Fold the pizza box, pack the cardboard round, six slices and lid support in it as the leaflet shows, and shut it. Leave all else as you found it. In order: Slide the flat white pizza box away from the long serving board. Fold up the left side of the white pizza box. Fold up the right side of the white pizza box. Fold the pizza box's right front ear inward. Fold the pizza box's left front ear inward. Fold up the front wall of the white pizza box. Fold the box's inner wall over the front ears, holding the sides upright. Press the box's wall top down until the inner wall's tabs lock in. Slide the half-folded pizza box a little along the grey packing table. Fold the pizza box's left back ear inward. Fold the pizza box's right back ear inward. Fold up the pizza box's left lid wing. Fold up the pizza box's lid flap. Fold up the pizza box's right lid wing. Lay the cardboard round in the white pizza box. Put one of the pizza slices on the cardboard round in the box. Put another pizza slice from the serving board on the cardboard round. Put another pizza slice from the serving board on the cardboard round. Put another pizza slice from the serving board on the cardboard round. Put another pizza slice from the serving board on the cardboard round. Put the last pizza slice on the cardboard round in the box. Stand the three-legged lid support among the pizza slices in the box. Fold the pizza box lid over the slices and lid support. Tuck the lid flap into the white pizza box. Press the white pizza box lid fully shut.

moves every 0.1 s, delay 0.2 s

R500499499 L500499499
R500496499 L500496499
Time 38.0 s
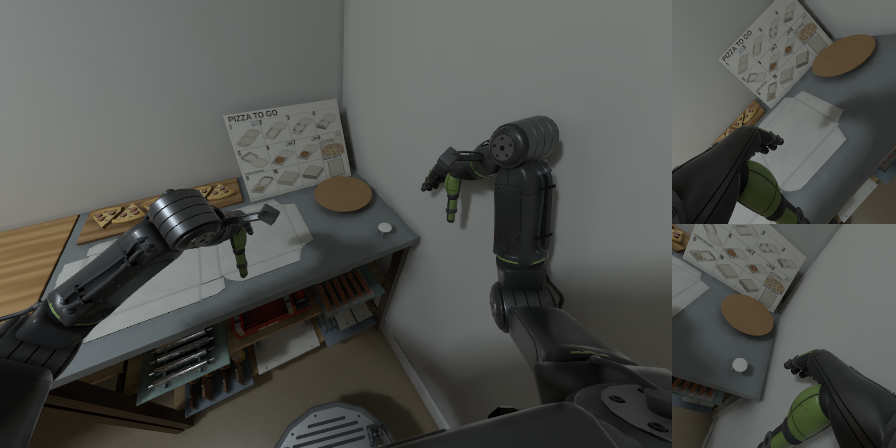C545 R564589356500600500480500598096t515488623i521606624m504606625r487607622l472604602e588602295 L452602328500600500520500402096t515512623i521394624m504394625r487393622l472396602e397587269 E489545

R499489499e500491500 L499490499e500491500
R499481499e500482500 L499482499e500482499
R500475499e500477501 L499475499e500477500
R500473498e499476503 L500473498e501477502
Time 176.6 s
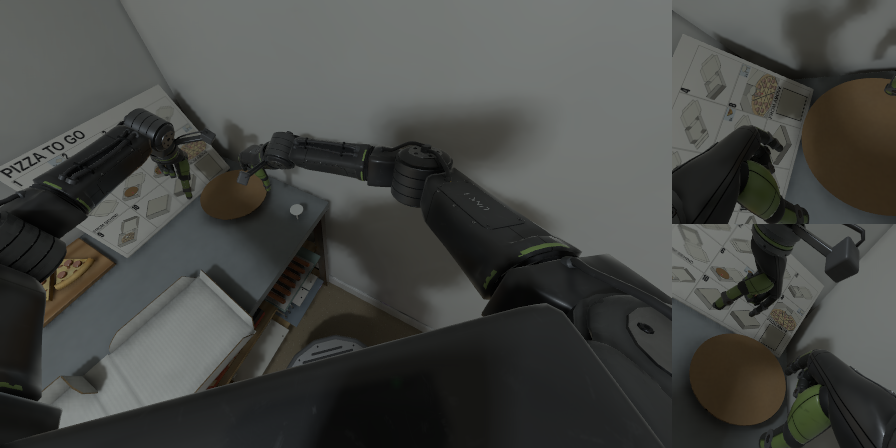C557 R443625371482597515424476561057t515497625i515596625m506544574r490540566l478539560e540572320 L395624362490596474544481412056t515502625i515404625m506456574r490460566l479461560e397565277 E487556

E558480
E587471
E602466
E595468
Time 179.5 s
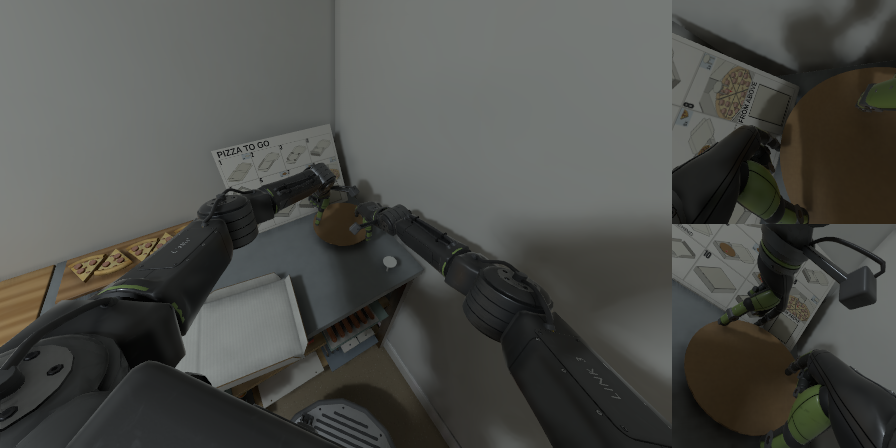C546 R525643386492597523467476591059t514496624i515596625m506544574r490540566l478539560e567582285 L487644401478596485491483402057t515502625i514403625m506456574r490460566l479461560e451577323 E519546

R495469480e528486499 L496470481
R493473472 L493474473e469489499
R492480468499500501500 L492479468
R494489478t502503501 L495487478i502503500
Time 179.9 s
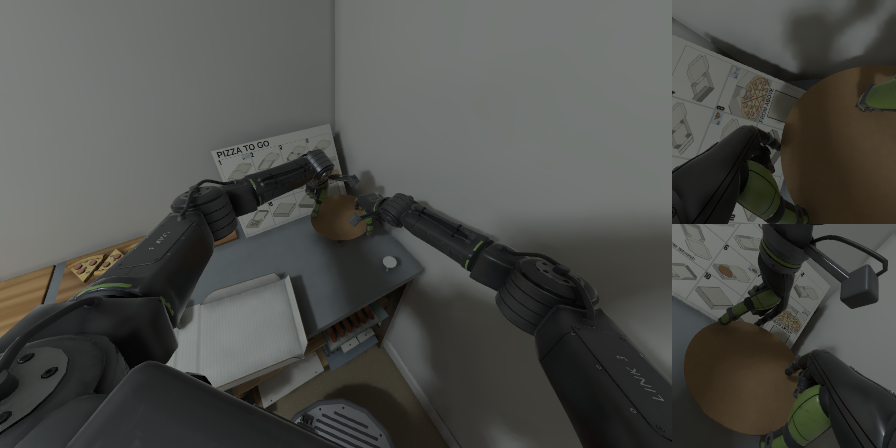C546 R523630379493597524467475591058t514497624i515596625m506544574r490540566l478539560e580576284 L485631394478596486491484402057t515502625i515403626m506456574r490460566l479461560e438572323 E519546

R498496491
hold
Rt502504501 L502500499
hold
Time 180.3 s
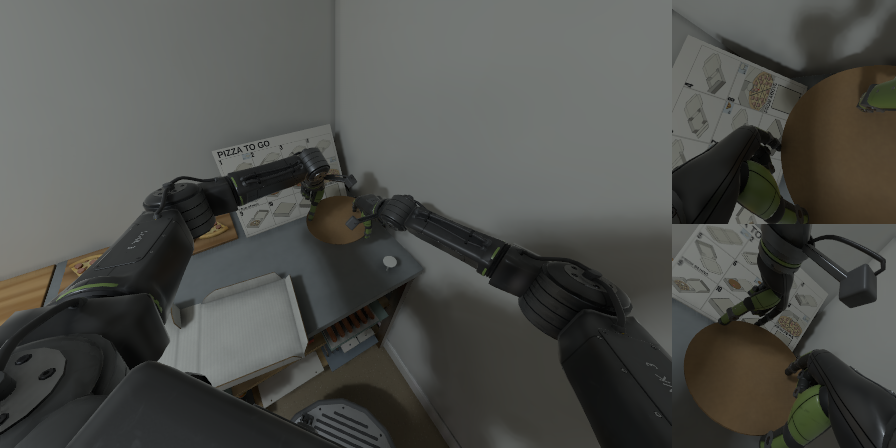C546 R522628374492597523467476591058t515497624i515596625m506544574r490540566l478539560e584576283 L484628389478596486491483402057t515502625i516404625m506456574r490460566l479461560e434571322 E519546

hold
Rt502505501 Li500503501
hold
hold
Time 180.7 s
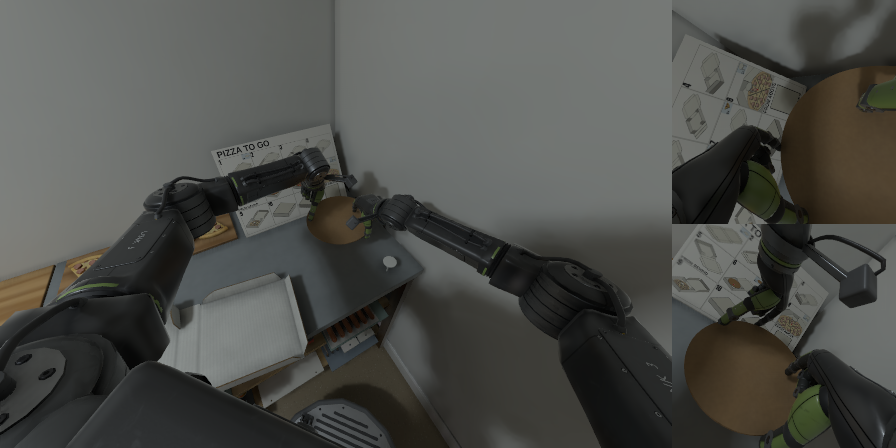C546 R521628374492597523467476591058t515497624i515596625m506544574r490540566l478539560e584576283 L484628389478596485491483402057t515502625i515403625m506456574r490460566l479461560e433571322 E519546

hold
hold
B499501501
B498502502
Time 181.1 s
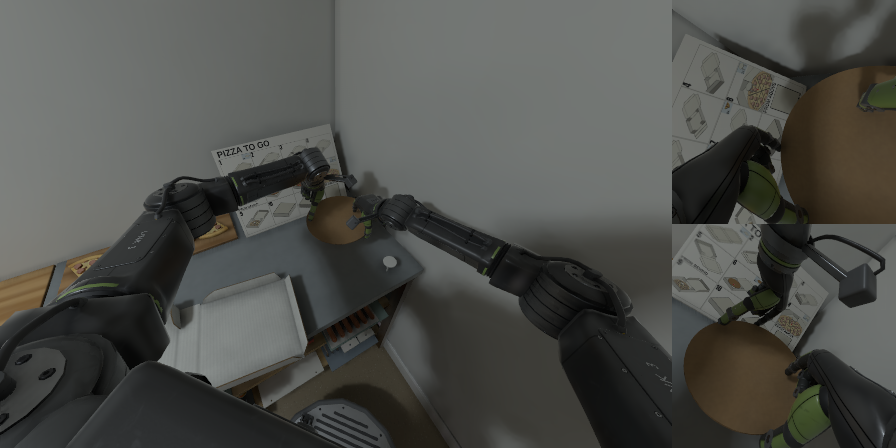C546 R522628374492597522467476591058t515497624i515596625m506544574r490540566l478539560e584576283 L484629389478596485491483402057t515502625i515404625m506456574r490460566l479461560e433571322 E519546

B497502503
Rt502505501 B496503505
B495505506
Rt502505500 B495506507
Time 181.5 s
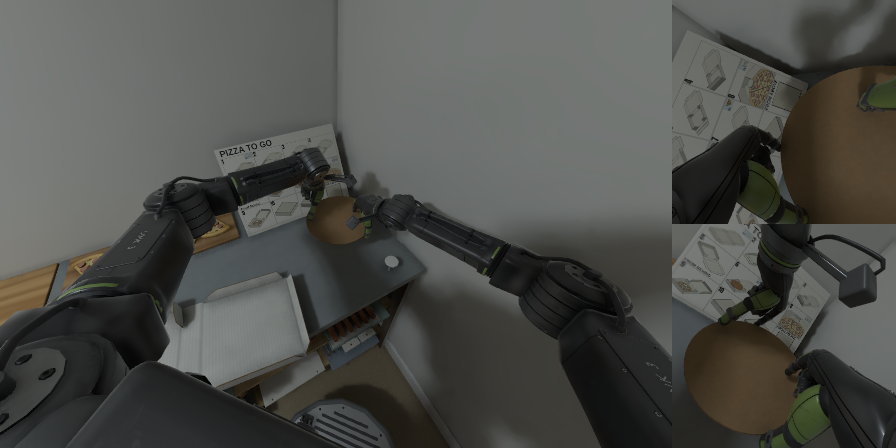C546 R521628373492597522467476591058t515497624i515596625m506544574r490540566l478539560e584576283 L483629389478596485491483402057t515502625i515404625m506456574r490460566l479461560e433571322 E519546

Li502503501 B494506508
B493506509
Li502503500 B493506509
B493507509
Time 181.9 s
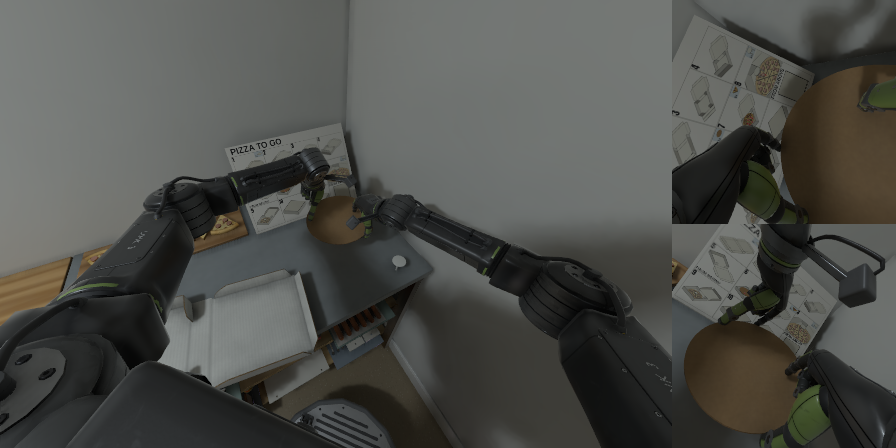C546 R521628373492597522467476591057t515498624i515596625m506544574r490540566l478539560e584576283 L483629389478596485491483402057t515502625i515404626m506456574r490460566l479461560e433571322 E519546

B492507509
Rt502504501 B493506508
B494506508
B494506508
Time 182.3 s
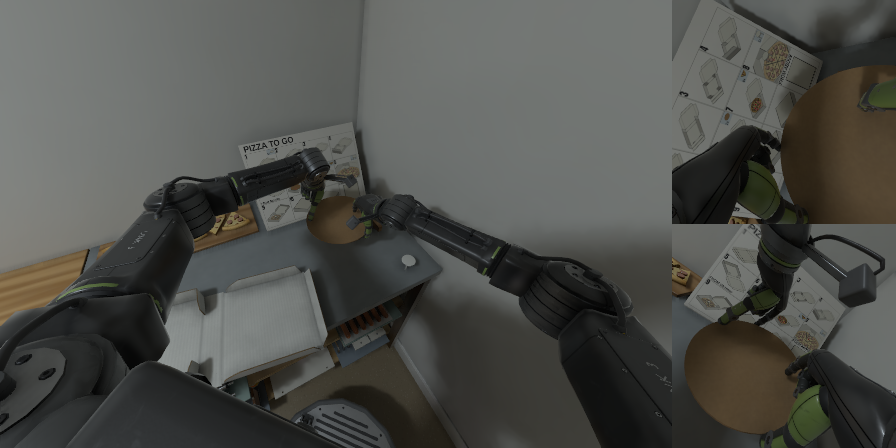C546 R522628374492597522467476591057t515498624i515596625m506544574r490540566l478539560e585576283 L484628389478596485491483402057t515502625i515404625m506456574r490460566l479461560e434571322 E519546

B494505507
R500499499 Li501503501 B495504505
Rt503505501 B497503504
B498502503
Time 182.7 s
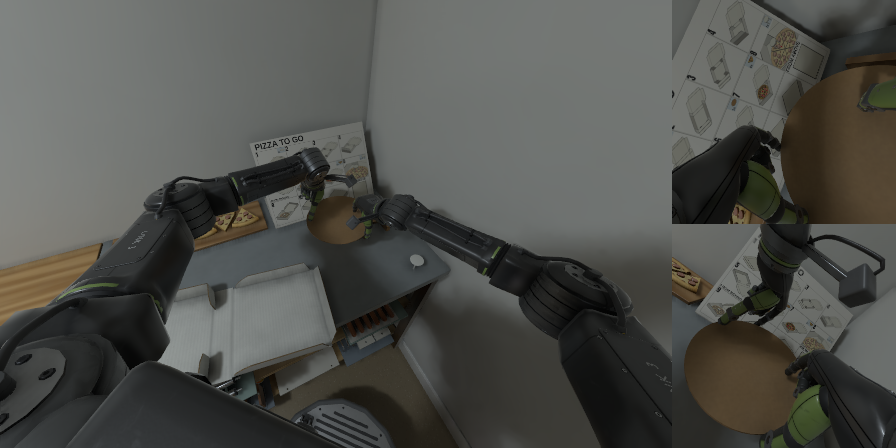C546 R522628374492597522467476591058t515497624i515596625m506544574r490540566l478539560e585576283 L484629389478596485491483402057t515502625i515404625m506456574r490460566l479461560e434571322 E519546

hold
B499501501
B499501502
Rt502505501 B498502503
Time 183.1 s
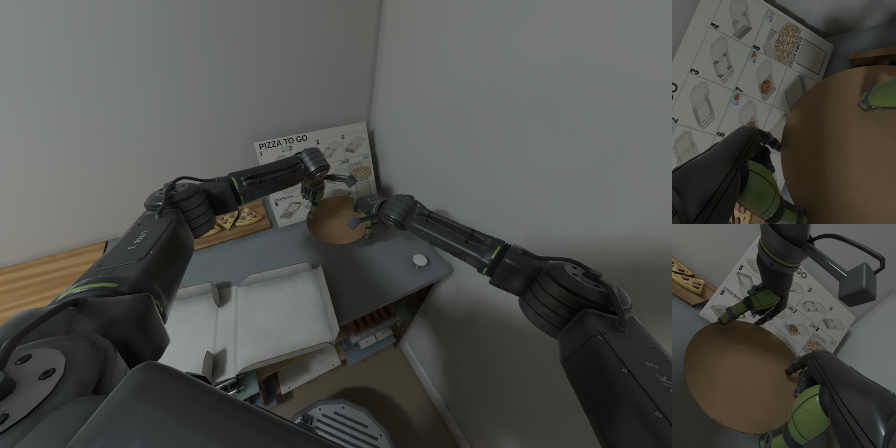C546 R522628374492597522467476591057t515498624i515596625m506544574r490540566l478539560e584576283 L484629389478596485491483402057t515502625i515404625m506456574r490460566l479461560e433571322 E519546

B496503504
B495504505
B495505506
Li502504502 B494506508
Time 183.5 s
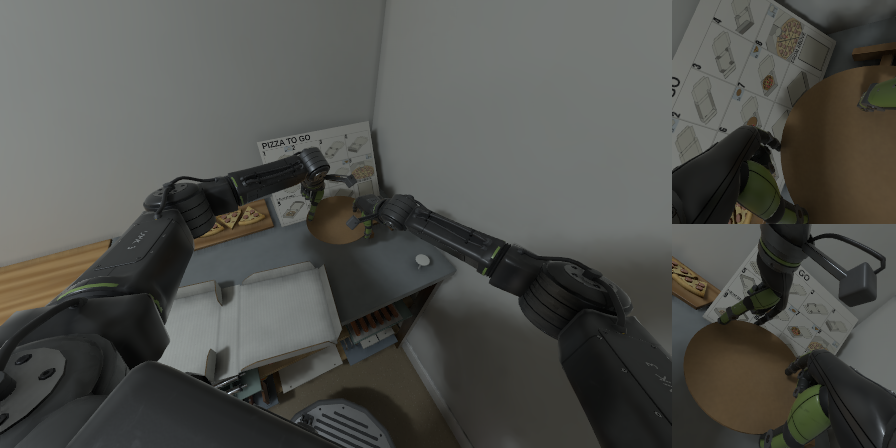C546 R521628374492597522467476591057t515498624i515596625m506544574r490540566l478539560e584576283 L483629389478596485491483402057t515502625i515404625m506456574r490460566l479461560e433571322 E519546

B493507509
B493507509
Rt501505501 Li501504501 B493506509
Li501504500 B493506509
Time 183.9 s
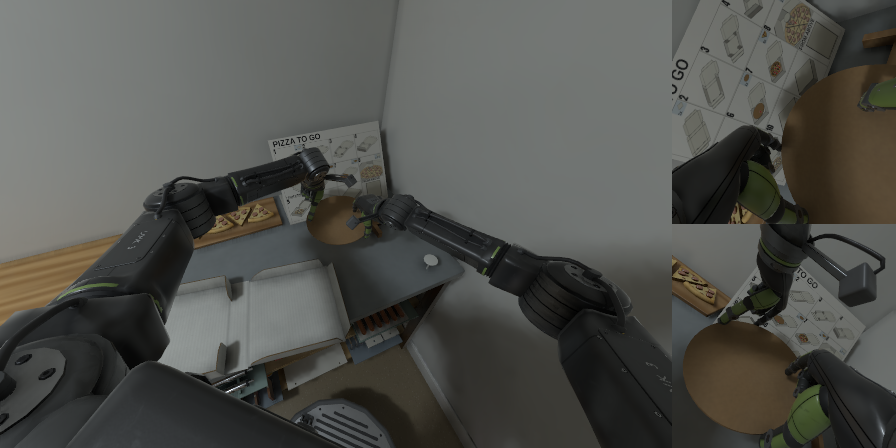C546 R522628374492597522467476591057t515498624i515596625m506544574r490540566l478539560e585576283 L483629389478596485491483402057t515502625i515404626m506456574r490460566l479461560e434571322 E519546

B493507508
Rt502505501 B493507508
Li501503500 B493506508
B495505507
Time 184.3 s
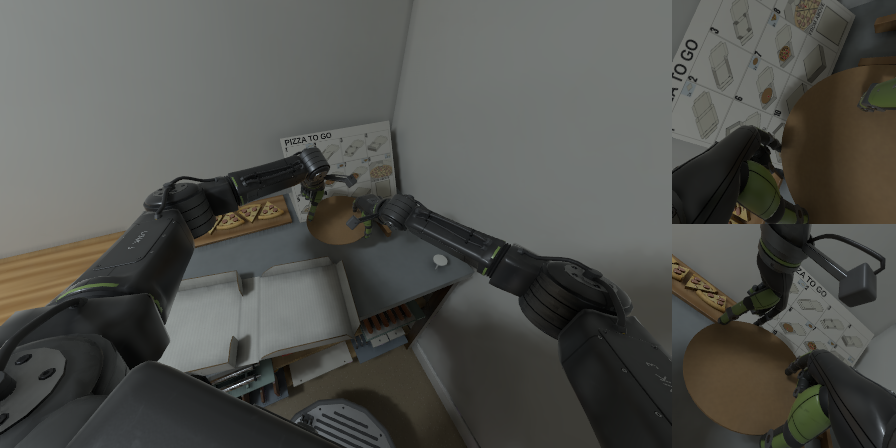C546 R522628374492597522467476591057t514497625i515596625m506544574r490540566l478539560e585576283 L484629389478596485491483402056t515502625i515405626m506456574r490460566l479461560e434571322 E519546

B496504506
Rt503505501 Li501502500 B496503504
B497502503
hold
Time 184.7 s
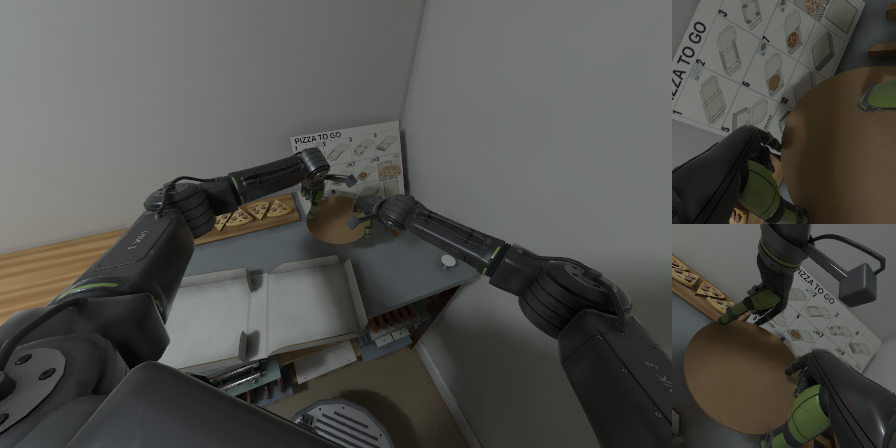C546 R522628374492597522467476591057t514497625i515596625m506544574r490540566l478539560e585576283 L484629389478596485491483402056t515502625i515405625m506456574r490460566l479461560e434571322 E519546

hold
B499501501
Rt502505500 B498502503
Li502503501 B497503504
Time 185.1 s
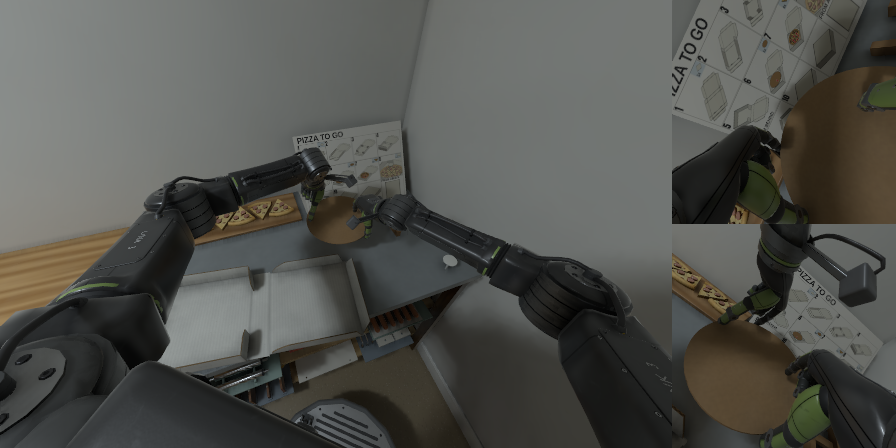C546 R522628374492597522467476591057t515498625i515596625m506544574r490540566l478539560e584576283 L484629389478596485491483402057t515502625i515404625m506456574r490460566l479461560e433571322 E519546

B495504505
B494505507
B494506508
B494506508
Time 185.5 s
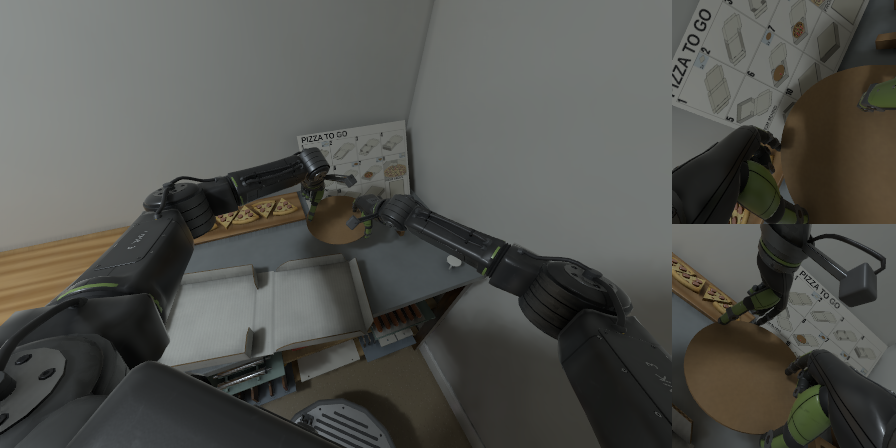C546 R521628374492597522467476591057t515498624i515596625m506544574r490540566l478539560e584576283 L483628389478596485491483402057t515502625i515404625m506456574r490460566l479461560e433571322 E519546

Li501503502 B493507509
B492507509
B492507509
B493506509
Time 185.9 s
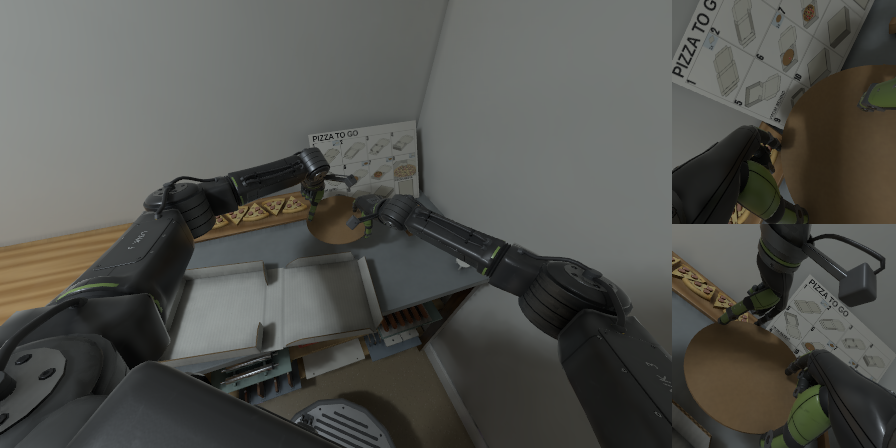C546 R522628374492597522467476591057t515498624i515596625m506544574r490540566l478539560e584576283 L483629389478596485491483402057t515502625i515403626m506456574r490460566l479461560e433571322 E519546

Li501504500 B493506509
Li501504500 B494506508
B495506507
Rt502505501 Li501503500 B495504506
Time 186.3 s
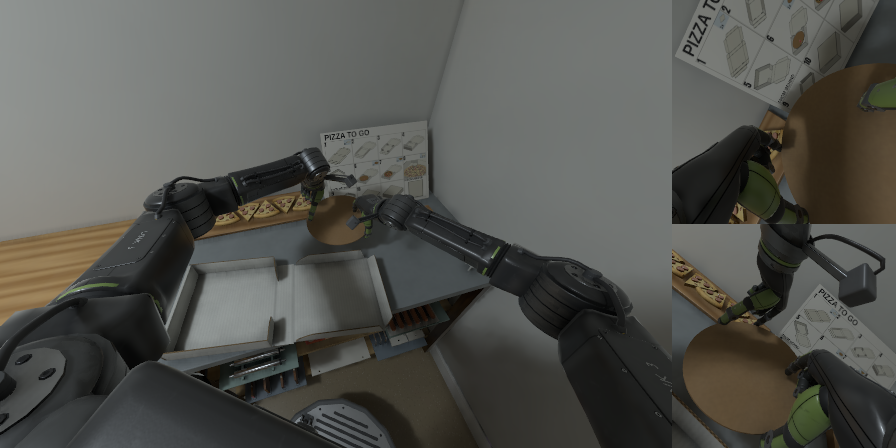C546 R522628374492597522467476591057t515498624i515596625m506544574r490540566l478539560e584576283 L484628389478596485491483402056t515502625i515404626m506456574r490460566l479461560e433571322 E519546

B496503504
B497503503
hold
B499500501
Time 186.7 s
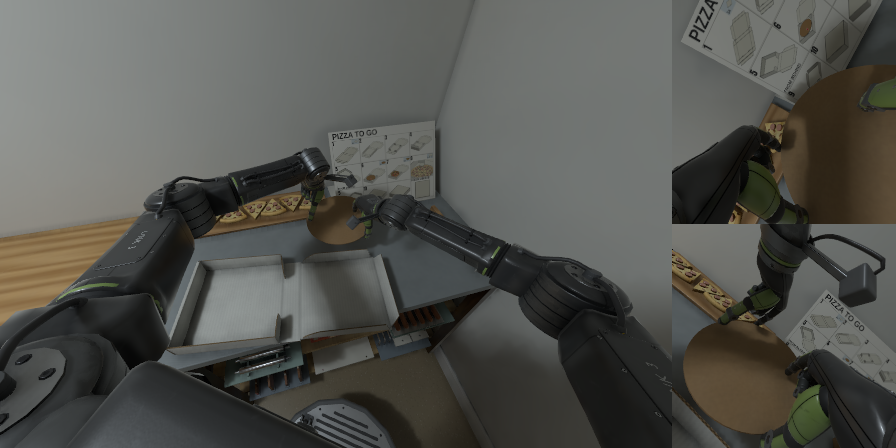C546 R522628374492597522467476591057t515498624i515596625m506544574r490540566l478539560e584576283 L484628389478596485491483402056t515502625i515404625m506456574r490460566l479461560e434571322 E519546

Rt502504501 B499501501
B498502503
B497503504
B496504505
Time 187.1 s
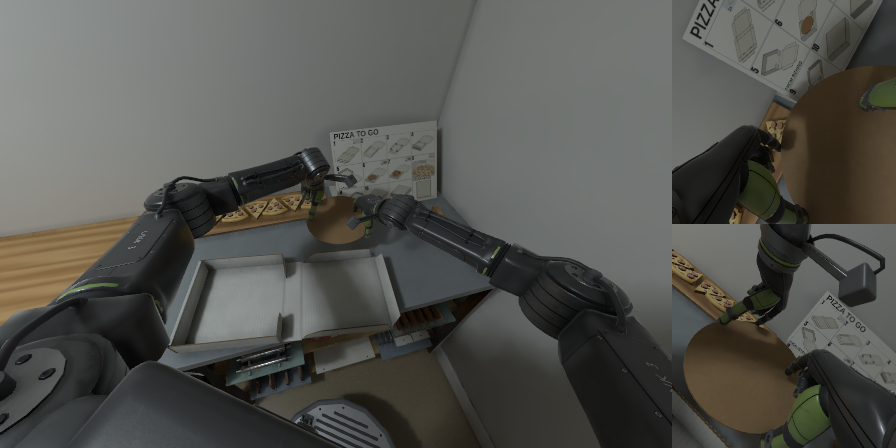C546 R522628374492597522467476591057t515497624i515596625m506544574r490540566l478539560e584576283 L483629389478596485491483402056t515502625i515404625m506456574r490460566l479461560e433571322 E519546

Li502502501 B495505506
B494505507
B494506508
B493506509
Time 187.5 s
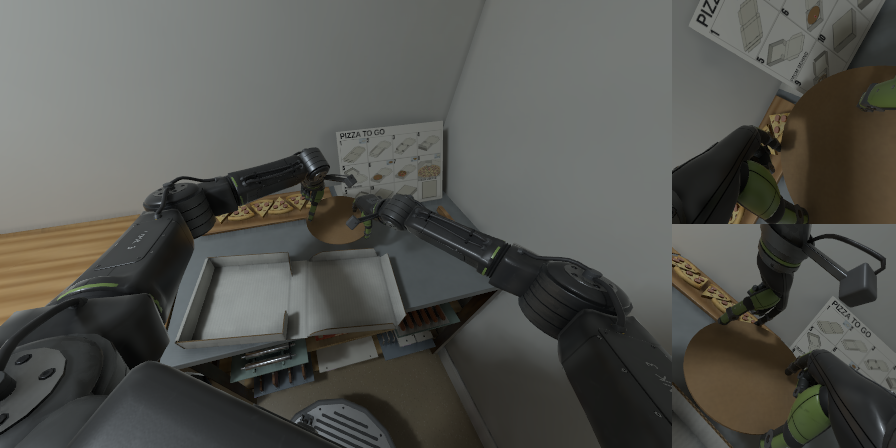C546 R522628374492597522467476591057t515497624i515596625m506544574r490540566l478539560e585576283 L484629389478596485491483402057t515502625i515403625m506456574r490460566l479461560e434571322 E519546

Li501504500 B492507509
B493507509
B493507509
Rt503505501 B493506509
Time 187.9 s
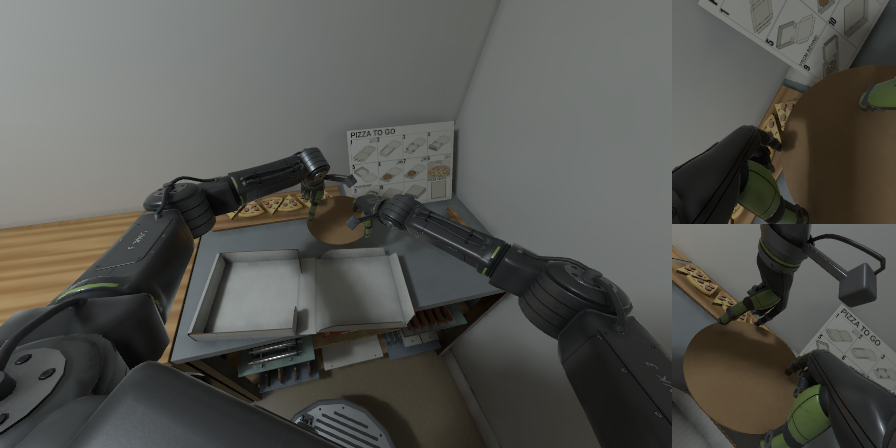C546 R522628374492597523467476591058t515497624i515596625m506544574r490540566l478539560e585576283 L484628389478596485491483402056t515502625i515404625m506456574r490460566l479461560e434571323 E519546

B494506508
B495505507
B495504506
Rt502506501 Li501503501 B496503504
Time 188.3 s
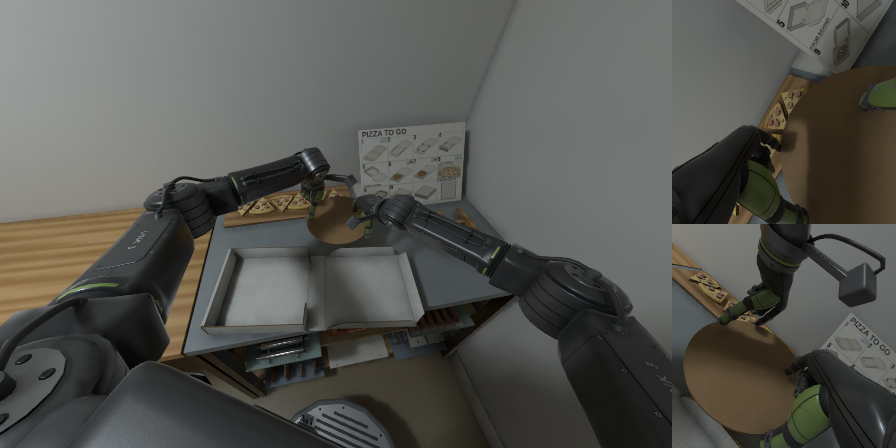C546 R522628374492597522467476591058t515497625i515596625m506544574r490540566l478539560e584576283 L484629389478596485491483402056t515502625i515404625m506456574r490460566l479461560e434571322 E519546

B497503503
hold
hold
B499501501
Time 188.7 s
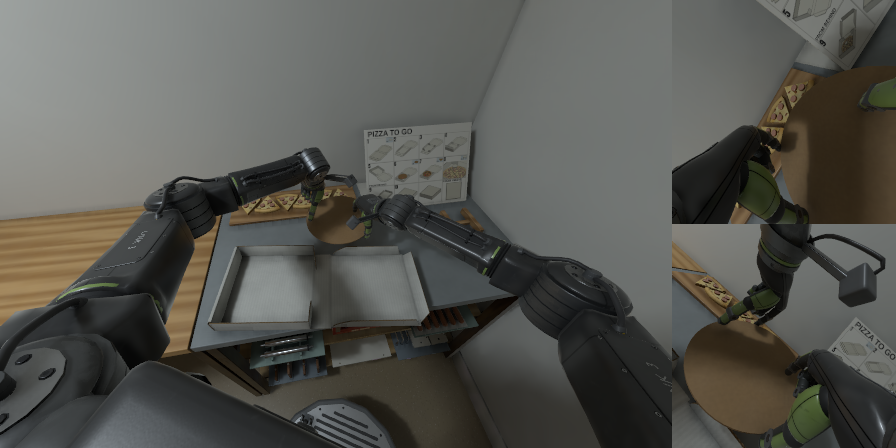C546 R522628374492597522467476591057t515498625i515596625m506544574r490540566l478539560e585576283 L484628389478596485491483402057t515502625i515404625m506456574r490460566l479461560e434571322 E519546

B498502503
Rt502505500 B497503504
Li502503501 B496504506
Rt501505500 B494505507
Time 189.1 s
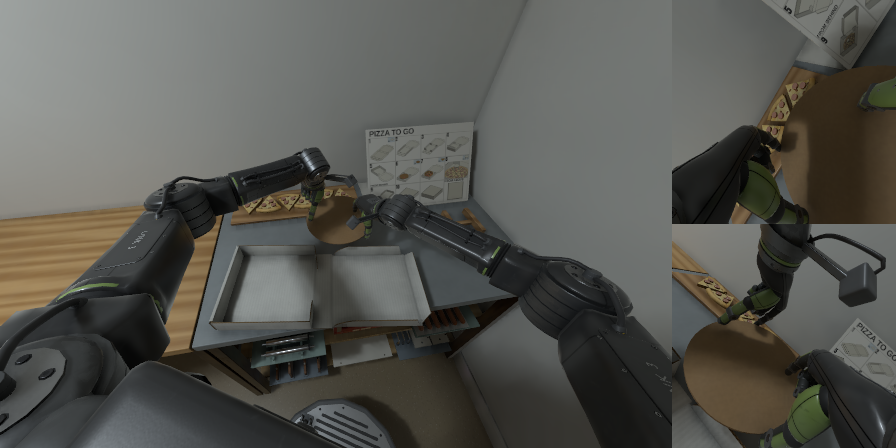C546 R521628374492597522467476591057t515498624i515596625m506544574r490540566l478539560e584576283 L483629389478596485491483402057t515502625i515404625m506456574r490460566l479461560e433571322 E519546

B493505507
B493506508
Rt502504501 B493507509
B493507509
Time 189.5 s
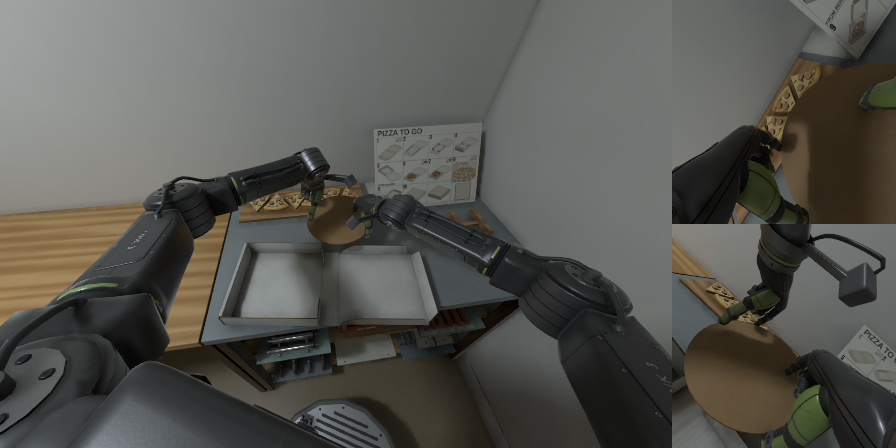C546 R521628374492597523467476591057t515498624i515596625m506544574r490540566l478539560e584576283 L483628389478596485491483402057t515502625i515404625m506456574r490460566l479461560e433571322 E519546

B493507509
B493506509
Li501503501 B493506508
B494506508
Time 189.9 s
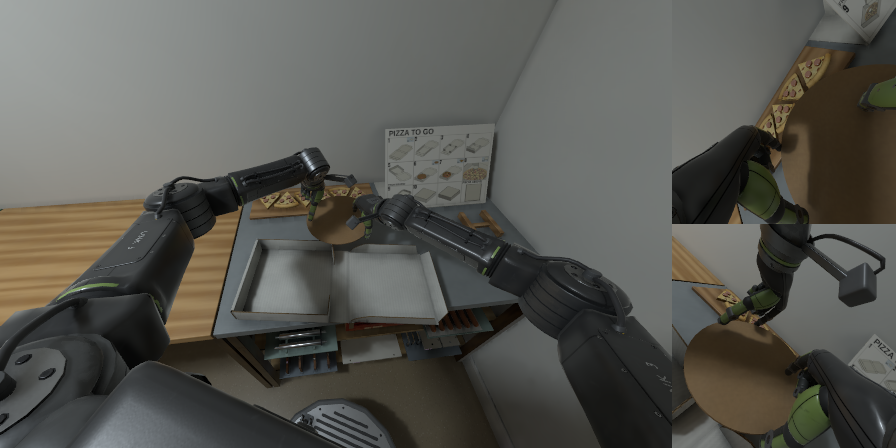C546 R522628374492597522467476591057t515498624i515596625m506544574r490540566l478539560e584576283 L484629389478596485491483402057t515502625i515404625m506456574r490460566l479461560e434571322 E519546

Li501504501 B495505507
B495504506
B496503504
Rt503505501 B498502503
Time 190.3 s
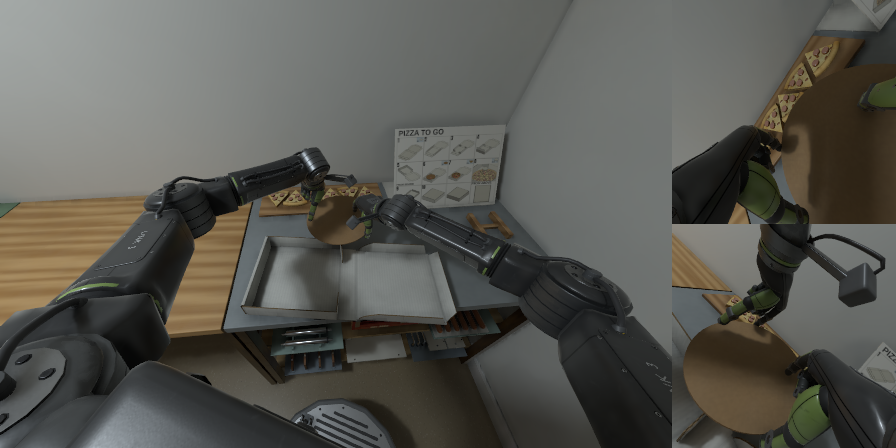C546 R522628374492597522467476591057t515498624i515596625m506544574r490540566l478539560e584576283 L484629389478596485491483402057t515502625i515404626m506456574r490460566l479461560e434571322 E519546

B499501502
B499501501
Li501503500 B499501501
B498502502
